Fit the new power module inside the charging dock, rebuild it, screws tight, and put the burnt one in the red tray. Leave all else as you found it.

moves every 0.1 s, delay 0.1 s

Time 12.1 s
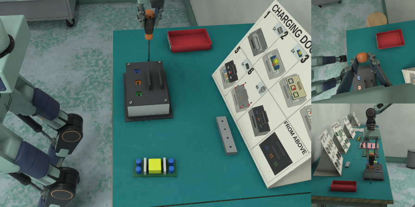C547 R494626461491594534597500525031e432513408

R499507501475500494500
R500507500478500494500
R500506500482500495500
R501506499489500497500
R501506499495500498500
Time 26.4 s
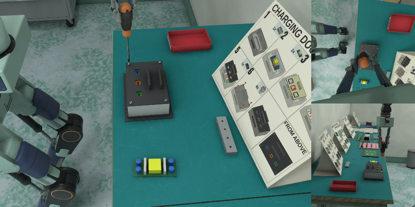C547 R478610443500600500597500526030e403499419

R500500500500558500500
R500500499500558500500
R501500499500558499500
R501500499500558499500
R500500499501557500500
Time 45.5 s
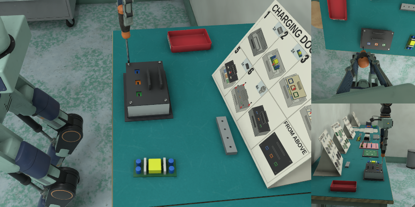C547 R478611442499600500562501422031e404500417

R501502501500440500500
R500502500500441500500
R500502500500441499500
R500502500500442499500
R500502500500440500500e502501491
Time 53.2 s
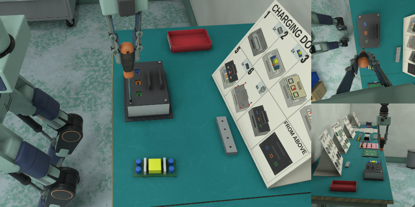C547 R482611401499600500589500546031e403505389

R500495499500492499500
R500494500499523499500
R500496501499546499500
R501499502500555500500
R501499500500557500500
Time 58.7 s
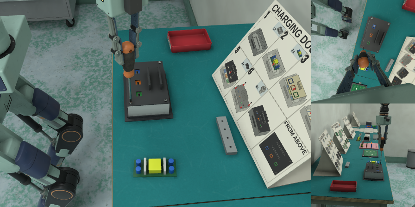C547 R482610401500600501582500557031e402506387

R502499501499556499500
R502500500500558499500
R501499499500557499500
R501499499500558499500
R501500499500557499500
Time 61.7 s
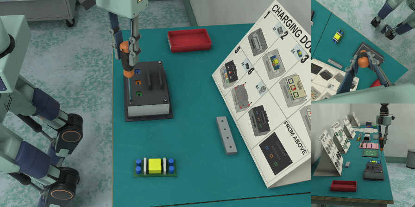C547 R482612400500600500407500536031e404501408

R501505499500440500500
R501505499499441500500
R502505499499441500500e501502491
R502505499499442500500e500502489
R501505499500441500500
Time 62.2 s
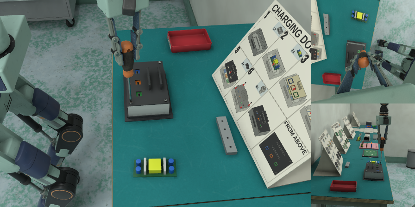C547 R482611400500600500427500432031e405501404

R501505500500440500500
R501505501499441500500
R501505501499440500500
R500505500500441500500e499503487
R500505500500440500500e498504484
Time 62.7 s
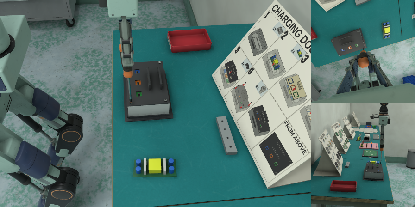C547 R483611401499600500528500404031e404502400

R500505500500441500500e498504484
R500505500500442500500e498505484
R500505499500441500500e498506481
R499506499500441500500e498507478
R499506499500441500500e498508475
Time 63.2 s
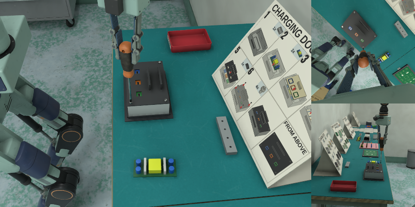C547 R482611401499600500598501482031e403505390

R499506499500441500500e498511472
R500505498500444500500
R500500498501466500500
R500495499501492500500
R500494500500521499500
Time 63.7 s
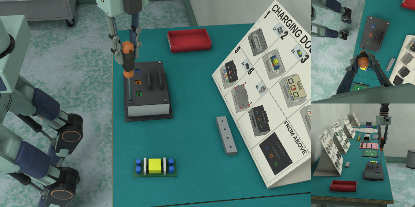C547 R482611401500600501579500561031e402509380

R501497501499545499500
R501499501499556500500
R502499500500558500500
R502499499500558499500
R501499499499557499500e501495517
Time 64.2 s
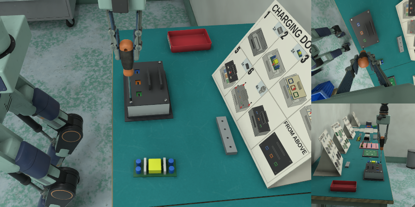C547 R482610401500600500597500476031e403503395

R501500500499557499500
R501500499500558499500
R501500499500558499500
R500499499500558499500
R500499499500557500500
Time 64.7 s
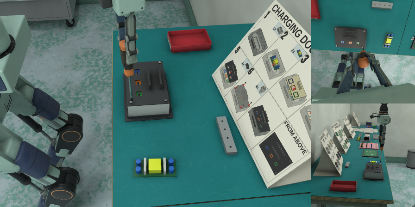C547 R483610400500600500522500403031e403501403

R499500498500557500500
R499501498500557499500
R499500499500557499500e499499504
R499499500500557499500
R499500499500558499500
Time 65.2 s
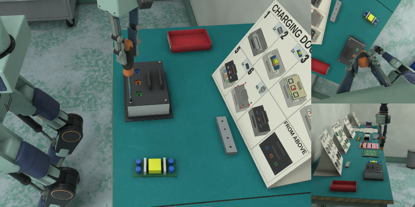C547 R483610399500600500423500436031e403501406

R498500500500558499500
R498500500500557500500
R499500500500557500500
R499500501500558499500
R499500502500558499500
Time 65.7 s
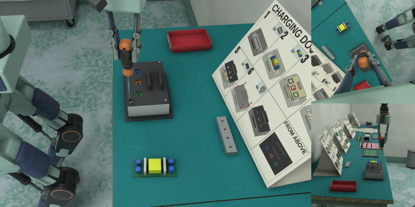C547 R482610399500600500408500540031e403500410

R499501501500554499500
R500505500500533500500
R499509501500512500500
hold
hold
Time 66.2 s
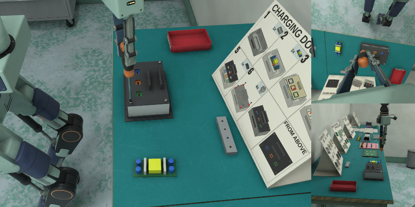C547 R481611400501600500450501587031e404500411

R500504499
hold
R500504499500496501500
R501504499500475501500e502502492
R501504499500453501500
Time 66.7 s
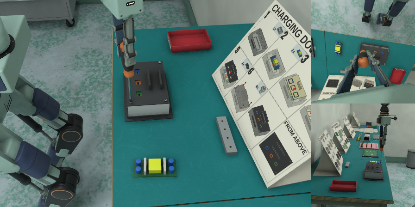C547 R482611400500600500444500583031e404500409

R501505499500443501500
R501505499499441500500
R501505499499441500500
R501505499499440500500
R501505499499441500500e501501490
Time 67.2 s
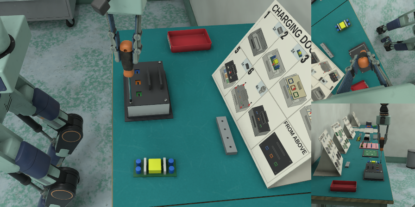C547 R482611400500600501400500492031e404501407

R501505499499441500500e500502489
R501505499500441500500
R501505500500441500500
R501505500499440500500
R501505500499441500500e500502488
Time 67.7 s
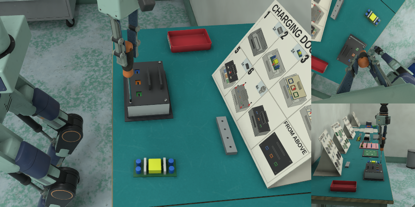C547 R482611400500600501463500407031e404502402

R501505500500441500500e499503485
R501505500500440500500e499504486
R500505500500441500500e499504486
R500505500500441500500e498504484
R500505499500441500500e498506480
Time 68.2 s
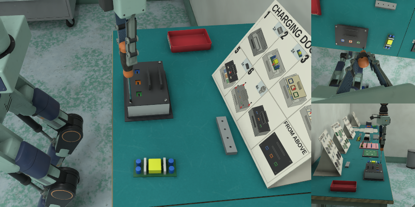C547 R482611401499600500566501425031e404504395

R500506499500441500500e498508477
R500506499500440500500e498509475
R499506499500440500500e498511472
R499506498501441500500e498514469
R499505498501445500500e499516469
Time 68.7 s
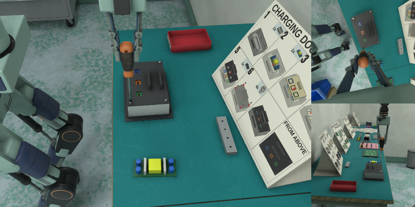C547 R482611401499600499596501527031e403509381

R500500499501466500500
R500495499500492500500
R500494500500522500500
R501497501500546499500
R502499501500555499500
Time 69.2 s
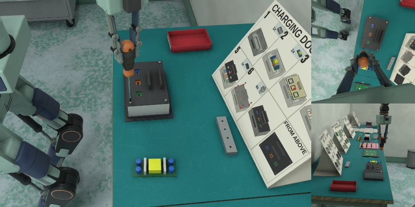C547 R482610401500600500592500540031e402508382

R501499500499557499500
R501499500499557499500
R501499500500557499500e502494520
R502500499500557499500
R501500499500557500500
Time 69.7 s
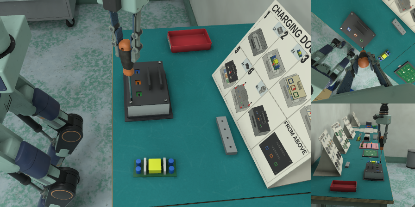C547 R483609401500600500578500437031e402503396

R501499500500558500500
R501500499500558499500
R500500498500558499500
R499500498500557499500e500498507
R499500499500558499500
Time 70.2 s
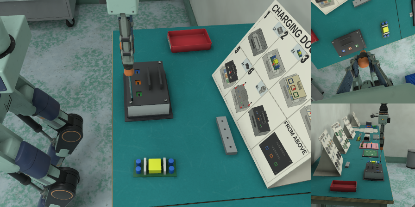C547 R483610400500600500478500402031e403501403

R499500499500557500500
R499500499500558500500
R499500499500558499500
R498500500500558499500
R498499500500558499500
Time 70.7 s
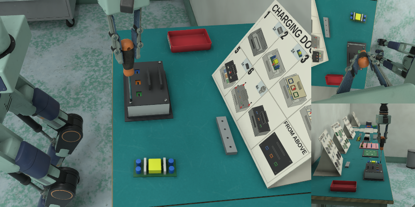C547 R482610399500600500403500476031e403500407

R499500500500558500500
R499500501500558500500
R499500501500558500500e499500502
R499500501500554499500
R499505500500533499500
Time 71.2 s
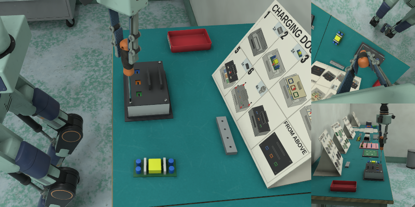C547 R482610400500600500434500575031e403500410

R500509501500512500500
R500507500
hold
hold
hold
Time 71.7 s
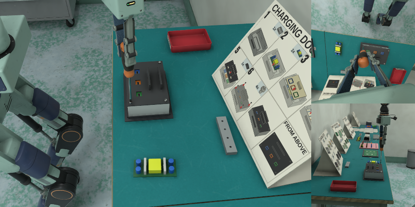C547 R482611400500600500450500587031e404500409

R500504499500475500500
R501505499499450501500
R502505499499441501500
R501505499500442500500e501501491
R501505499500442500500e499501490
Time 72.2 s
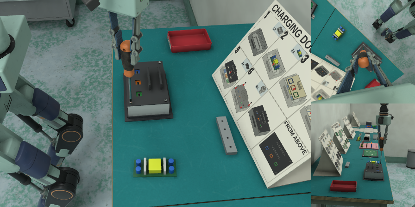C547 R482611400500600501403499525031e405501407

R501505499499441500500e500502492
R502505500499441500500e500502493
R502505499500441500500e500502492
R502505499500441500500e500501491
R501505500500441499500e499501491
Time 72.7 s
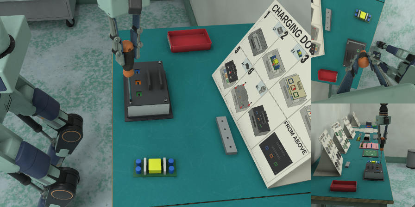C547 R483611400499600501435500424031e405502402

R501505501499442499500e498502491
R501505501499440499500
R501505500500440500500
R500505500500441500500e499504484
R500505500500441500500
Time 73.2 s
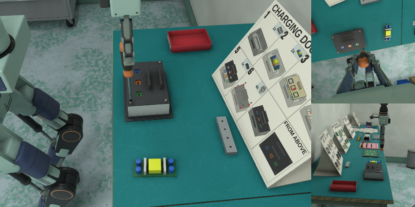C547 R483611401499600500538500408031e404503396

R500505500500440500500
R500506499500441500500
R499506499500442500500e498510474
R499506499501441500500
R499506498501441500500
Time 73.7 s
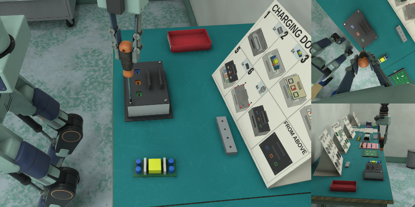C547 R482611401500600500600500493031e403507384

R499506499501441500500
R500505499500445500500e501519467
R500500499500466500500
R500496498501491500500
R500494500500522499500
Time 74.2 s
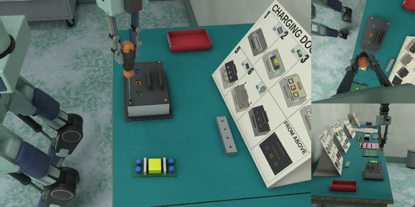C547 R482610401500600500579500561031e403514373

R501496501500546499500
R501499502500556500500
R502499500500557500500
R502499500499557499500
R501499500499558499500e501490525
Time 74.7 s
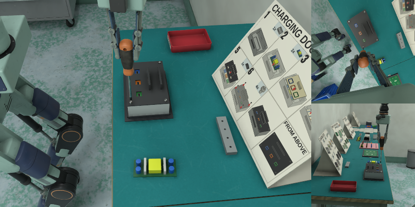C547 R483609401500600500594500466030e402505389

R501500499500558499500
R501500498500557499500
R501499499500558500500
R501499499500558499500
R501500498500557499500
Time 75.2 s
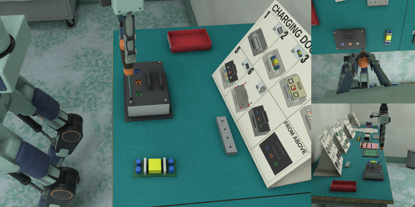C547 R483609400500600500511500401030e403502400

R500500499500557500500e501499507
R499500499500558500500
R499500498500557499500
R499500499500558499500
R498500499500558500500
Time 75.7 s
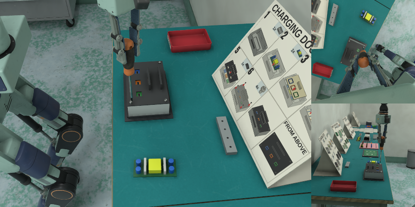C547 R483609400500600500417500445030e403501405

R498500500500558500500
R498500500500558499500
R499500500500558499500e499499503
R499500500500558500500
R499500500500558500500
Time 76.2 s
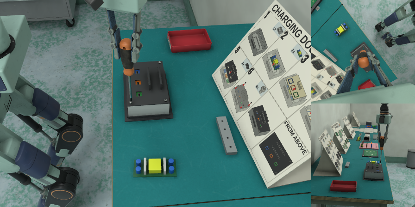C547 R482610399500600500413500550031e403500408

R499500502500554499500
R499505501500533500500
R499509500500512500500
R500507500
hold
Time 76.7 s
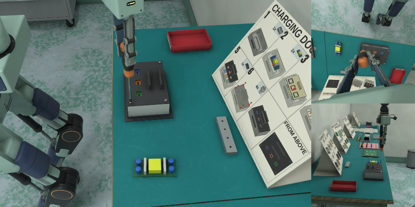C547 R482611400500600500451500587031e404500409

hold
hold
R500504499500475500500
R501504500499450501500
R502503500499441501500e501502491
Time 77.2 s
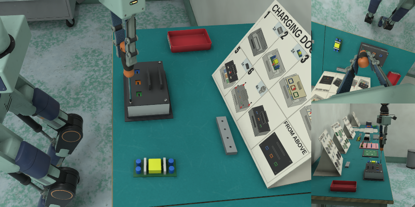C547 R482611400500600500423500564031e404500408

R501503499500441500500
R501502498501441500500
R502502499500440500500
R502502500499441500500
R501502500499441500500e499501491
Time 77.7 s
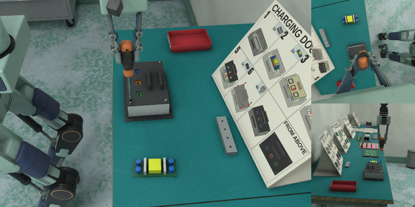C547 R482611400499600500408500460031e404501405

R501502500500440500500
R502502499500441500500
R502502500500440500500
R501502501500441499500e498503487
R501502501500441499500
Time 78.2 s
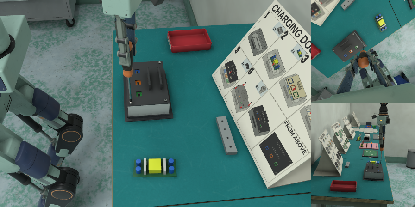C547 R483611400499600500496500400031e404502398

R501503500500442499500
R501503500500442500500e498505482
R500503501500441500500
R500503500501441500500e497509476
R500503500501440500500
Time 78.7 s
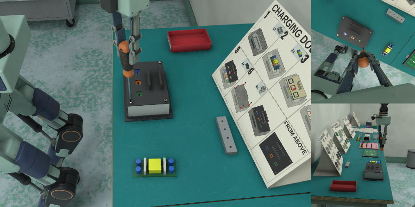C547 R482611401499600500587500451031e403506389

R499503500501441500500e499513469
R499503500501441500500
R499503499501441500500
R500503499501444500500e501522466
R500503499501466500500
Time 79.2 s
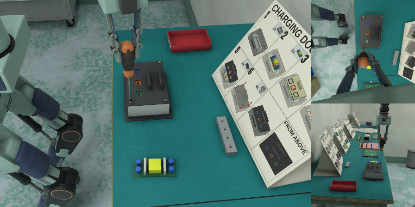C547 R482611401500600499584500554031e403514373

hold
hold
R500503500500499500500
hold
hold
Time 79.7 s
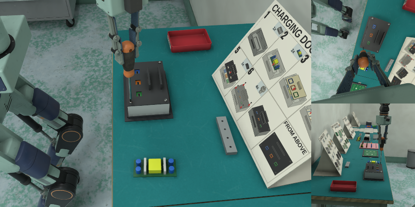C547 R482611401500600500578500563031e403515371

R500498499
R500493500500501500500
R501490500500511500500
R503491501500523499500
R505490501500538499500
